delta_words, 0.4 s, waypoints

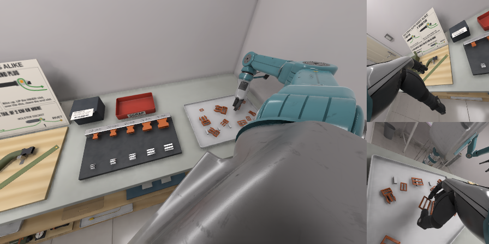R 281 493 495, 0 100 0, -50 0 -87, 20, tips 17 22 106, 17 71 108, 6 44 65. L -451 302 19, 0 100 0, 75 0 -66, 96, tips 15 12 123, 21 -106 124, 4 -106 125. Base. Head -49 52. Camera 529, 0 78 62, 100 0 0

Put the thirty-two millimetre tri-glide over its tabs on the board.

R left 121 up 30 near 86 cw 18 close 15t500501499i500495498m500501499 L right 0
